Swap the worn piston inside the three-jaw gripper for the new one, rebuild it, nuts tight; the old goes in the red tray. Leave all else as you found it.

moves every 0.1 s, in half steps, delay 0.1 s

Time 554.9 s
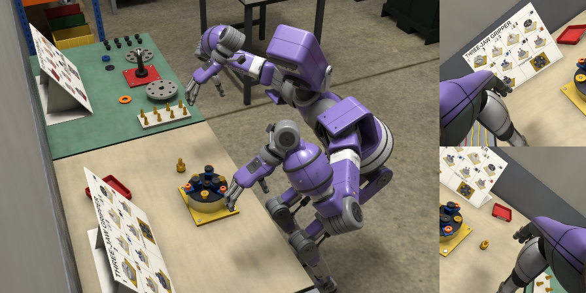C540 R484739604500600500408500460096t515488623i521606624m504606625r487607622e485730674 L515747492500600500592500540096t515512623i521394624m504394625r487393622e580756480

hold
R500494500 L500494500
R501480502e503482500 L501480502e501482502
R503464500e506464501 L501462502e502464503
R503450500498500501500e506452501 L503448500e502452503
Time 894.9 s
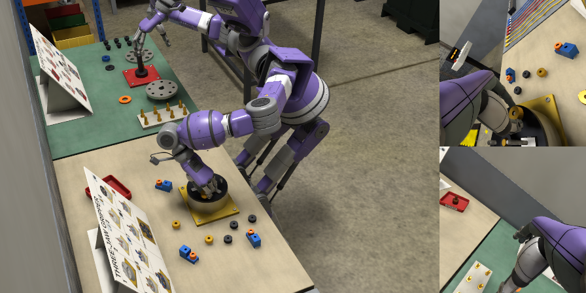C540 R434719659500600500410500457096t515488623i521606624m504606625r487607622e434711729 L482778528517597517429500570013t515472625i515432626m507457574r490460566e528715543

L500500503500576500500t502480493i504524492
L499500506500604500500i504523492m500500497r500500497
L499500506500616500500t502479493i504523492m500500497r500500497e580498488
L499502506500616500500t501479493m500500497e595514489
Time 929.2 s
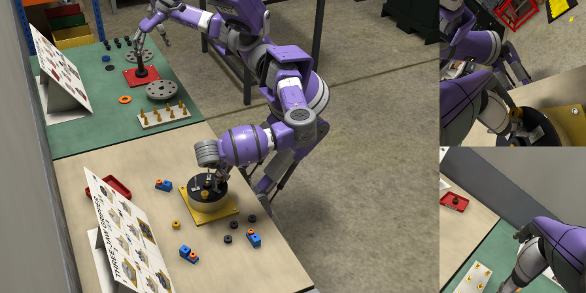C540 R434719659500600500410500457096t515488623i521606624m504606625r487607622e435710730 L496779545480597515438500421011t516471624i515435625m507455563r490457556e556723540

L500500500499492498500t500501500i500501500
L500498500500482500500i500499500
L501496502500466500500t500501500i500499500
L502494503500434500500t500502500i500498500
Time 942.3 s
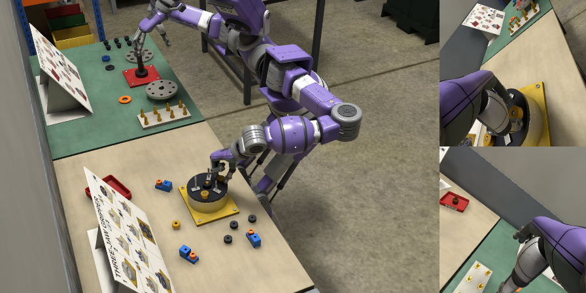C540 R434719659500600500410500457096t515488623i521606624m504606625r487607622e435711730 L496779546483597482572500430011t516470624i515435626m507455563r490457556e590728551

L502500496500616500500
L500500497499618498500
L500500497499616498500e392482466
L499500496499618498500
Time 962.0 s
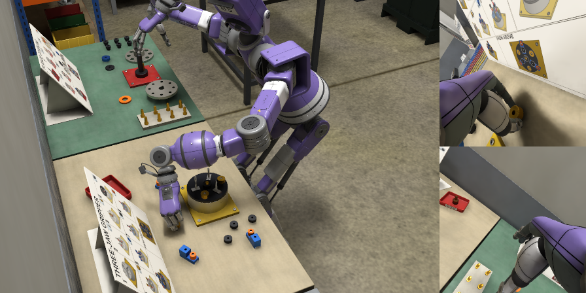C540 R434719659500600500410500457096t515488623i521606624m504606625r487607622e435710730 L459797513525597500501499600010t515470624i515434625m507457568r490460560e521733545

L500472500500498500500
L498448501500490500500m500500497
L500426503500480500500m500499498r500499499e487466503
L504404512500466500500e479458506
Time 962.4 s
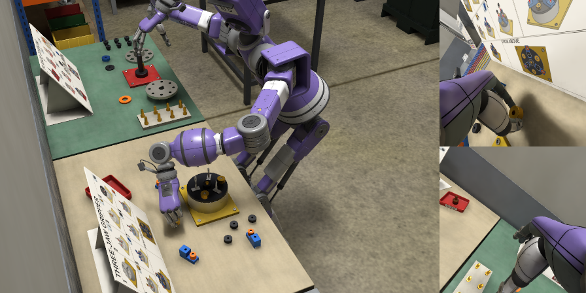C540 R434719659500600500410500457096t515488623i521606624m504606625r487607622e435710730 L459791513525597501498500600010t515470624i515434625m507457565r490459557e521731545

L510390525500456500500e479452509
L517394548500448500500m500499499r500499499e476442511
Re500500500 L526408569500444500500e481418515
Re500500500 L536444588500444497500e494406518
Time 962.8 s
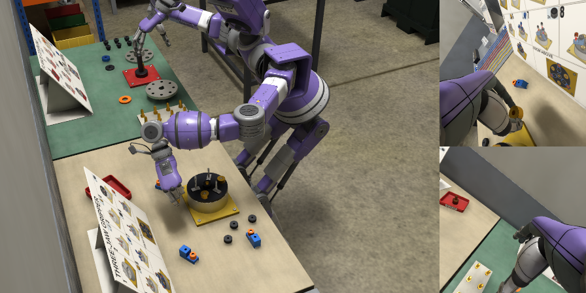C540 R434719659500600500410500457096t515488623i521606624m504606625r487607622e435710730 L461771518522597508469499595011t515470624i515434625m507455563r490458556e517721546

L547476603500444497500e501412517
L554500608500448497500e510436513
L552508604502454499500e515458506
L537530573503470498500e502486503
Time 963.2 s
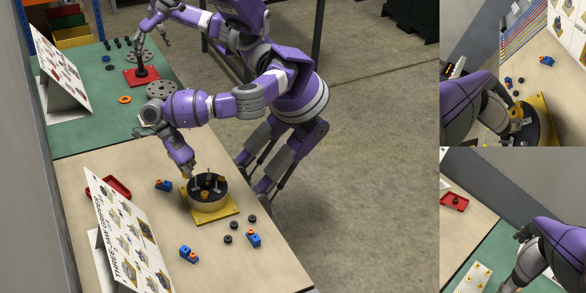C540 R434719659500600500410500457096t515488623i521606624m504606625r487607622e435710730 L469764539518597515436500577011t515470624i515434625m507455562r490457556e518704549

L518546536503482498500e496504501
L504548512
L501538502
L500520500
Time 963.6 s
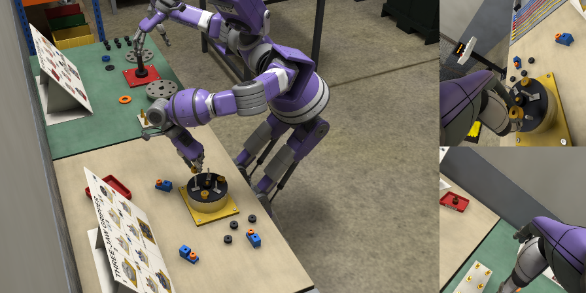C540 R434719659500600500410500457096t515488623i521606624m504606625r487607622e435710730 L474771548516597518425500566011t515470624i515434625m507455562r490457556e518704549

hold
hold
L500502500
L501504502
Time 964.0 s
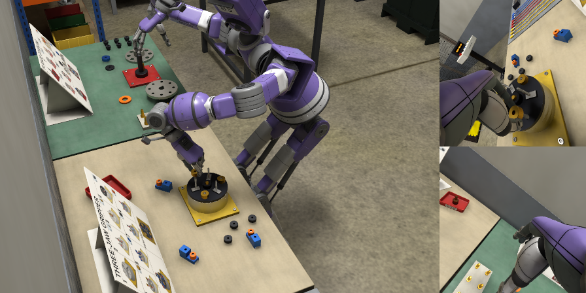C540 R434719659500600500410500457096t515488623i521606624m504606625r487607622e435710730 L474774549516597518425500566011t515470624i515434625m507455562r490457556e517705549

L501508502
L500510500
L500510500
L500510500
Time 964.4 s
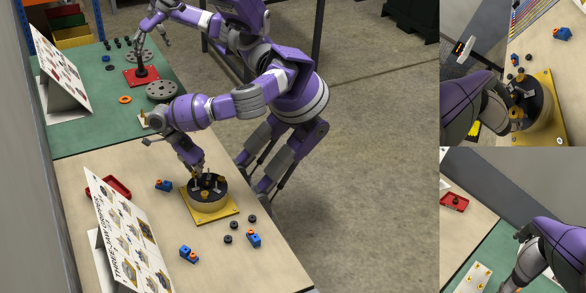C540 R434719659500600500410500457096t515488623i521606624m504606625r487607622e435710730 L474775549516597519425500566011t515470624i515434625m507455562r490457556e517706549

L500510500
L500512500
L500512500
L500510500
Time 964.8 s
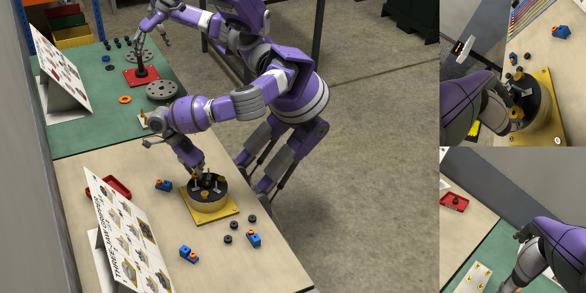C540 R434719659500600500410500457096t515488623i521606624m504606625r487607622e435710730 L474778549516597519425500566011t515470624i515434625m507455562r490457556e517707549

L500508500
L500506500
L500498500
hold
hold
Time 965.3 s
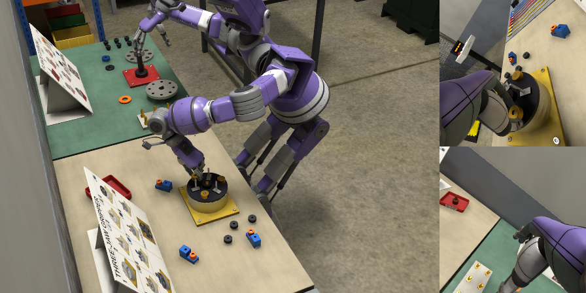C540 R434719659500600500410500457096t515488623i521606624m504606625r487607622e435710730 L474778549516597518425500566011t516470624i515434625m507455562r490457556e517707549

hold
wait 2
L501500502500514500500t501482494i503518494
L501500502500532500500t501480494i503519494
L500500503500566500500i503520493
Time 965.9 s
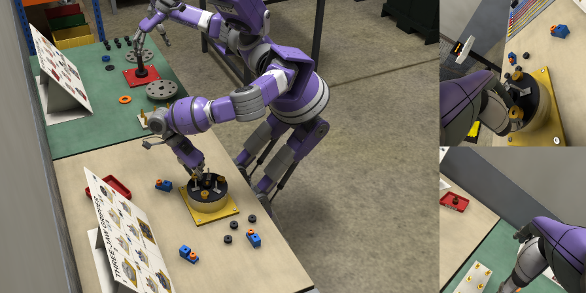C540 R434719659500600500410500457096t515488623i521606624m504606625r487607622e435710730 L474778549517597518427500569011t516470624i515434625m507455562r490457556e517707548

L500500503500596500500t500480493e534480491
L500500503500610500500
L502500503500616500500
L502500503500618500500e591528467
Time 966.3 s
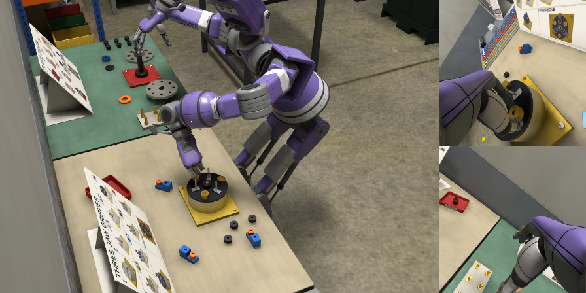C540 R434719659500600500410500457096t515488623i521606624m504606625r487607622e435710730 L474778549524597506478500598011t516470624i515435625m507455562r490457556e523704547

L504500505501618502500e610556465
L502500503501616502500
L504500502501616502500e633560485
L504500502500614500500
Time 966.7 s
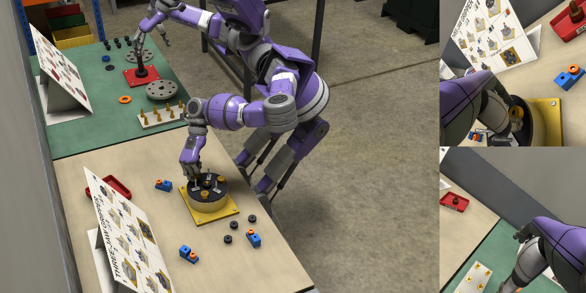C540 R434719659500600500410500457096t515488623i521606624m504606625r487607622e435710730 L474778549520597486558499582011t516470624i515435625m507455562r490457556e544712541

L506500501500614500500
L506500501501606502500
L504500499503594500500
L504500499503588500500
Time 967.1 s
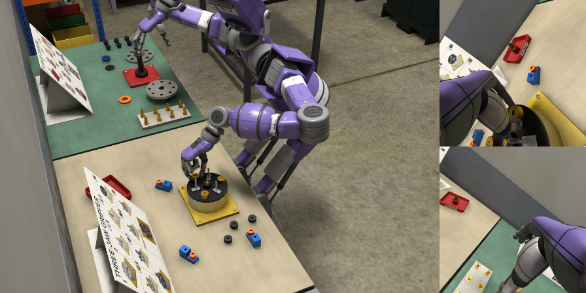C540 R434719659500600500410500457096t515488623i521606624m504606625r487607622e435710730 L474778549505597475599499515010t515470624i515434625m507455562r490457556e567722541

L503500498503588500500
L503502498501586502500
L502502496501586502500
L502500496500586500500
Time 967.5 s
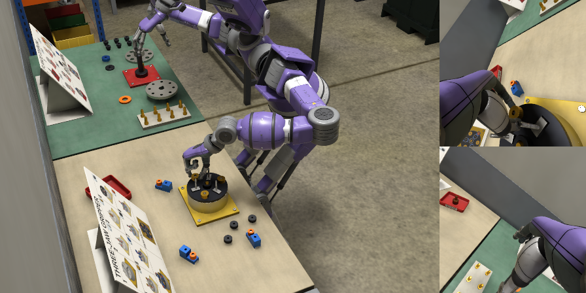C540 R434719659500600500410500457096t515488623i521606624m504606625r487607622e435710730 L474779548490597478589499455010t515470624i515434625m507455562r490457556e573725543

L502500496500590500500
L501500494500602500500
L499500496500614500500
L499500496500616500500e392482488
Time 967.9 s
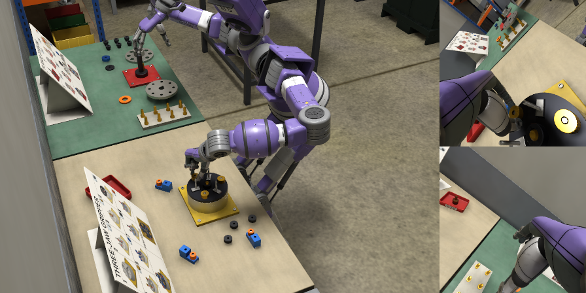C540 R434719659500600500410500457096t515488623i521606624m504606625r487607622e435710730 L474778548478597489544500410010t515470624i515434625m507455562r490457556e564723541

L498500497499618498500
L498500497499616498500e381486504
L496500498499606498500
L497500500499568498500
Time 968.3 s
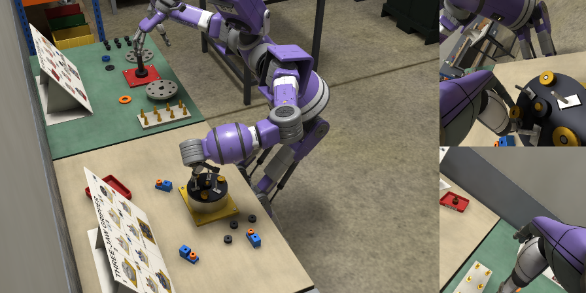C540 R434719659500600500410500457096t515488623i521606624m504606625r487607622e435710730 L474779548476597509465500406011t515470624i515434625m507455562r490457556e542720540

L498500501498524497500
hold
hold
L501500502499498498500t499486496i502514496
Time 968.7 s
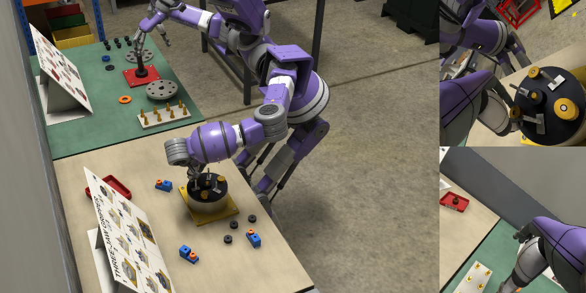C540 R434719659500600500410500457096t515488623i521606624m504606625r487607622e435710730 L474778548480597516439500421011t516470624i515434625m507455562r490457556e534719541

L501498502499492498500t500496499i501504499
L501496502498482501500t500501500i500499500
L501494502498468501500t500501500i500498500e531494494
L504494502500434500500t500501500i500498500
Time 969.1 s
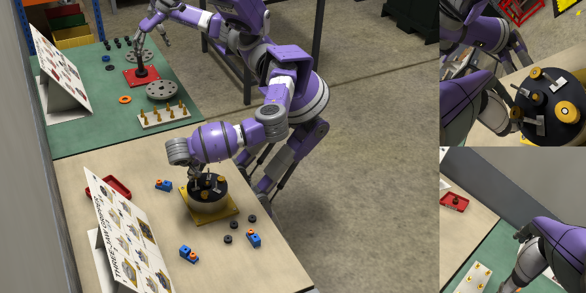C540 R434719659500600500410500457096t515488623i521606624m504606625r487607622e435710730 L474778548480597514443500418013t516472624i515434625m507455562r490457556e535720541

L504496505499404498500t500502500i500498500
L505498503500390500500t500503500i500498500
Re500502500 L504500505501386502500i500499500e612510506
L501500504501388502500t500503500m500501502r500501502
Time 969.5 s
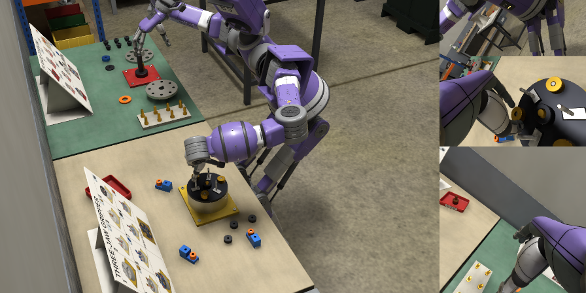C540 R434719659500600500410500457096t515488623i521606624m504606625r487607622e435710730 L474777549476597499499499400017t516474624i515431625m507455562r490457556e552721539

L498498504501392502500t500502500i500499500m500501506r500501505
L497498502500402500500r500501505
L497500502498408501500m500500506r500501506
L495500504500412503500m500500506r500501505
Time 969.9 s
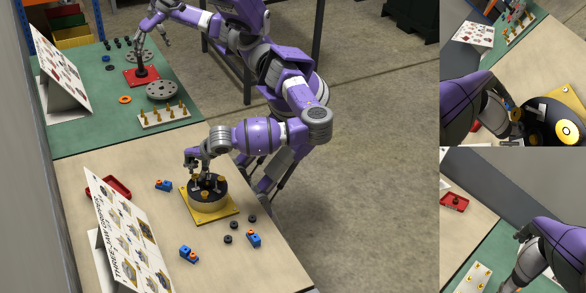C540 R434719659500600500410500457096t515488623i521606624m504606625r487607622e435710730 L474778549483597483568499426019t516477624i515430625m507456567r490458560e569723542

L497498502500416503500t499500500r500501504
L497498502501416502500m500501503r500501503
L496500501500412500500m500500502
L493500501498406501500
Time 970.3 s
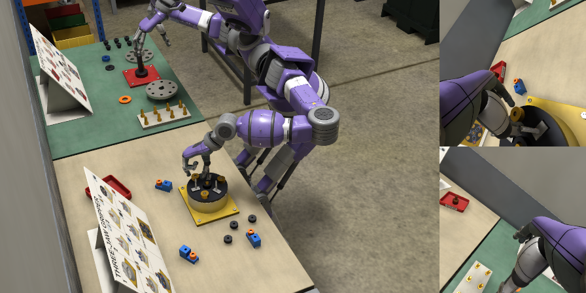C540 R434719659500600500410500457096t515488623i521606624m504606625r487607622e435710730 L474777549496597476598499478019t515477624i515429625m507456573r490460565e573725543

Re500502500 L494500499498398501500t501501500e424470484
L493498498498390501500
L493498495498388501500
L495502497499384498500e368470500
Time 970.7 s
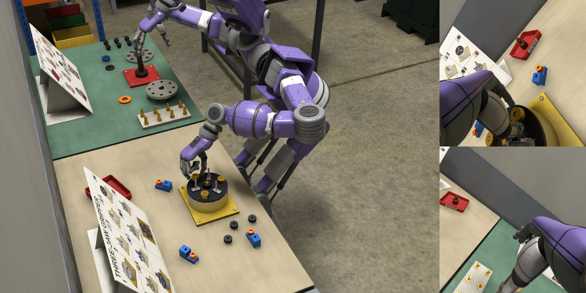C540 R434719659500600500410500457096t515488623i521606624m504606625r487607622e435710730 L474777549511597479589500546020t515477624i515429625m507456574r490460566e559720540

L496500495499382498500
L499500496500382497500e384480517
L500502497500382497500e395480524
L502500496499384496500e411462529
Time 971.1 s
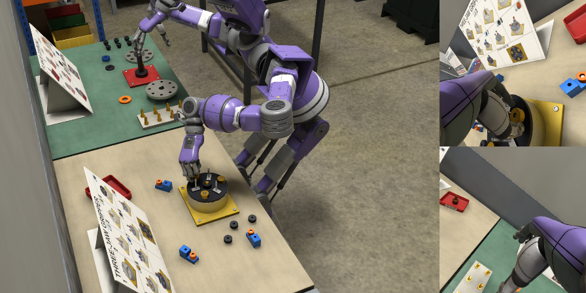C540 R434719659500600500410500457096t515488623i521606624m504606625r487607622e435710730 L473778548522597494527499596020t515478624i515429625m507456574r490460566e535715541

L502500496499386496500e425462531
L502502496499384498500e441480526
L505508496499394498500i500499500e459490519
L503508498502436499500e480494510
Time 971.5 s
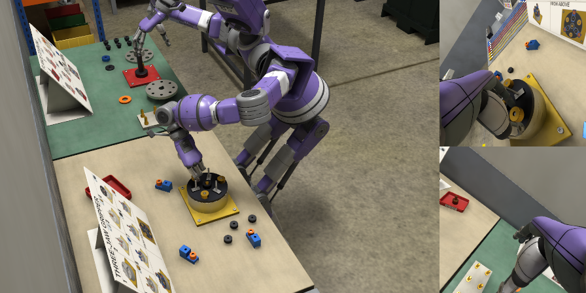C540 R434719659500600500410500457096t515488623i521606624m504606625r487607622e435710730 L474778548520597513447500585020t515478624i515430625m507456574r490460566e520710547

L500500500500474500500
hold
hold
hold
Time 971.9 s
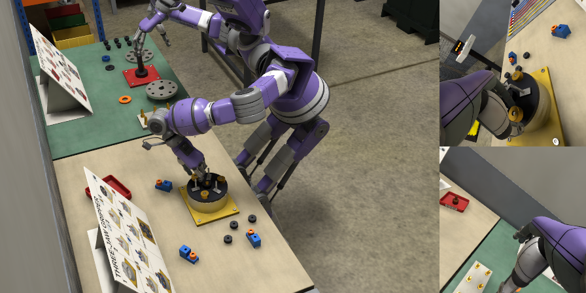C540 R434719659500600500410500457096t515488623i521606624m504606625r487607622e435710730 L474779548516597518425500566020t515478624i515429625m507456574r490460566e517709548

Li500499500
L500500500500504500500t500495500i500503500
L500500500500506500500
L499500498500506500500
L499500498500508500500t500496500i500504500
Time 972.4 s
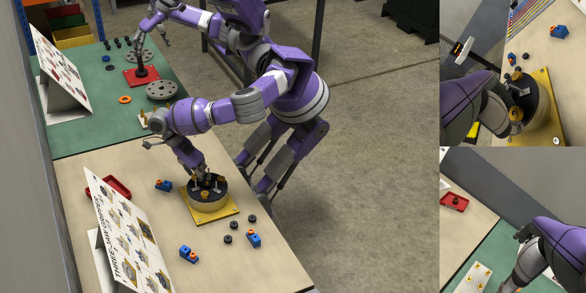C540 R434719659500600500410500457096t515488623i521606624m504606625r487607622e435710730 L474779548516597518427500568016t515474624i515431625m507456574r490460566e517709548

L500500500500514500500t500496500
L500500500500524500500t500501500i500504500
L498502501500556500500t501494498i501506498m500500499r500500499
L498502504500592500500t501485496i502513496m500500497r500500497e529482492
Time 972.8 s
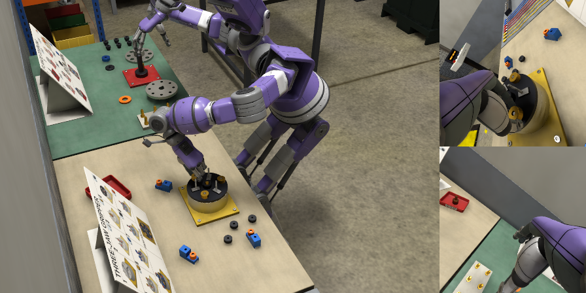C540 R434719659500600500410500457096t515488623i521606624m504606625r487607622e435710730 L474779548518597516434500575013t515473625i515433625m507456574r490460566e518708548

L499500506500610500500t502478493i503518494
L499500506502614499500t500483495i502515495m500500497r500500497
L499500506502614499500t500482494i502517494m500500497r500500497e585514472
L501500504501616502500t501481494i503518494m500500497r500500497e603540470
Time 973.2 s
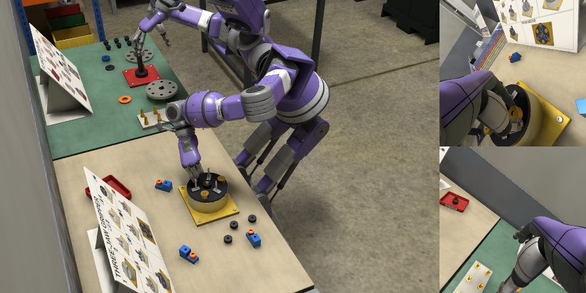C540 R434719659500600500410500457096t515488623i521606624m504606625r487607622e435710730 L474779549525597500500500600010t516471624i516435625m507456571r490460563e526706545

L502500506501616502500i503518494m500500497r500500497e622560471
L502500503501614502500m500500497r500499497
L504500502500614500500
L504500502500614500500m500500497r500499498
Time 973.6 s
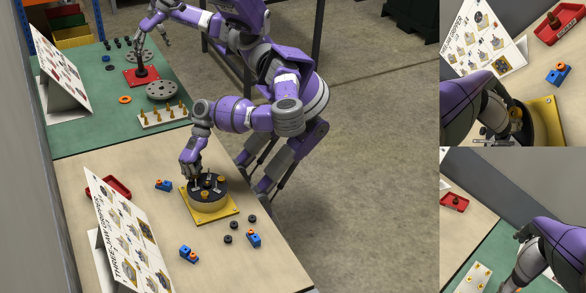C540 R434719659500600500410500457096t515488623i521606624m504606625r487607622e435710730 L474779549517597483573499568010t515471624i515435625m507456567r490460559e549715540

L506500501501606502500
L504500499501596502500m500500497r500499498
L504500499501590502500
L503500498500586500500
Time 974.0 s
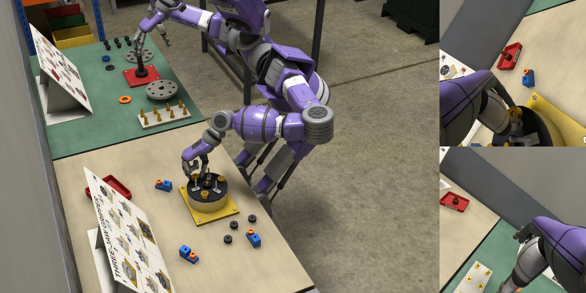C540 R434719659500600500410500457096t515488623i521606624m504606625r487607622e435710730 L474779549501597475600499500010t516471624i515435625m507456564r490459557e570723542

L503500498500582500500t500481494m500499499r500499499
L502500496500584500500
L502500496502588499500
L502500496502592499500
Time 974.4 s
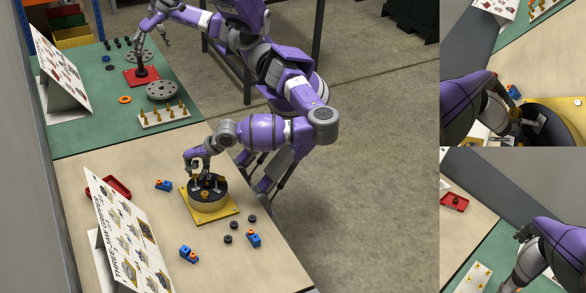C540 R434719659500600500410500457096t515488623i521606624m504606625r487607622e435710730 L474779549487597479583499444011t516471624i515435625m507455563r490457556e572724543

L502500496500602500500
L501500494500612500500e409478485
L499500496500614500500
Re501500502 L499500496499618498500e379480495
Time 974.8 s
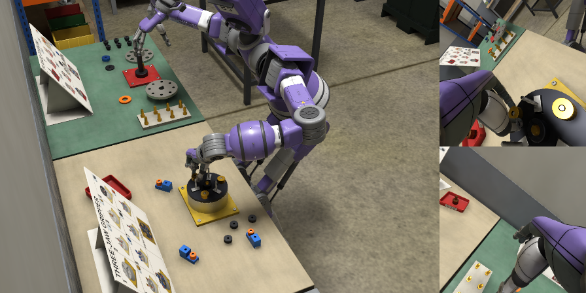C540 R434719659500600500410500457096t515488623i521606624m504606625r487607622e435710730 L475779548476597493527500404011t516470624i515435625m507455562r490457555e560721540

L496500495499616498500
L496498495498612497500
L496500498499574496500e422492511
L498500501499528496500
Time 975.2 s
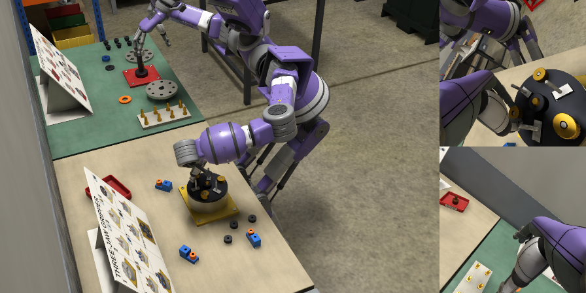C540 R434719659500600500410500457096t515488623i521606624m504606625r487607622e435710730 L474779548477597513449499414011t516470624i515434625m507455562r490457555e538719540

hold
hold
L500498500499498498500t499486496i503514496
L501498502499494498500t500495499i501505499
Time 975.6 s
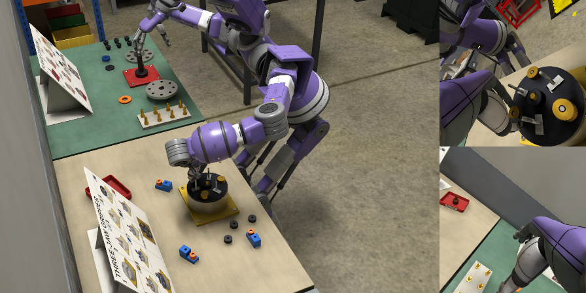C540 R434719659500600500410500457096t515488623i521606624m504606625r487607622e435710730 L474779548480597516439500421011t516470624i515435625m507455562r490457555e534718541

L501496502499482498500t500501500i499500500
L501494502499468498500t500501500i499499500
L502494503499436498500t500501500i500498500
Re500500500 L502496503499404498500t500502500i500498500e593502493
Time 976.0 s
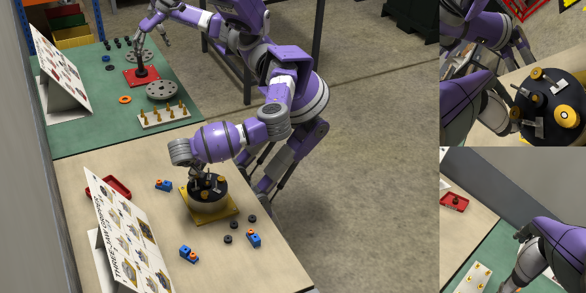C540 R434719659500600500410500457096t515488623i521606624m504606625r487607622e435710730 L474778548478597513449500414014t516472624i515433625m507455562r490457555e537718540

L504498505500388500500t500502500i500497500
L502498506501384502500i500498500
L501500507501388502500t500503500m500501502r500501502
L499500506500394500500m500501506r500501505
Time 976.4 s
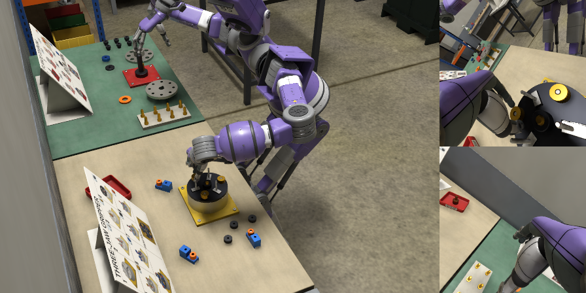C540 R434719659500600500410500457096t515488623i521606624m504606625r487607622e435710730 L474778548476597494520499402017t516474624i515430625m507455562r490457555e558720540

L498500504500400500500t499502500m499500507r500503506
L498498504501410502500m499500506r500502506
L498500504500416503500t499501500i500499500m500500506r500501505
L497500502498414501500m500501504r500500504
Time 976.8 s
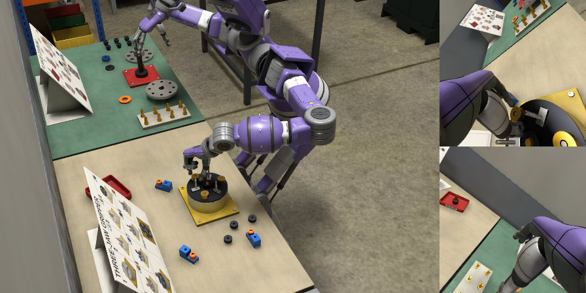C540 R434719659500600500410500457096t515488623i521606624m504606625r487607622e435710730 L474778549486597480579499438019t515477624i515430625m506456569r490460562e571724543

L497498502500416500500m500500503
L496500501500412500500
L494500499500404500500
L493500501498400501500t502501500e427476481
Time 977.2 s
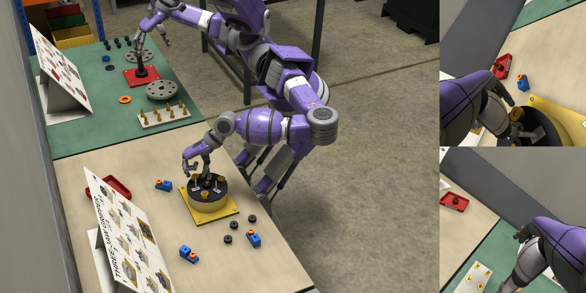C540 R434719659500600500410500457096t515488623i521606624m504606625r487607622e435710730 L474778549500597476600499495019t513476624i515429625m506456573r490460565e571724542

L494500499498394501500
Re501500502 L495500497498388501500e380464490
L495500497499384498500
L496498495499384498500e373468510
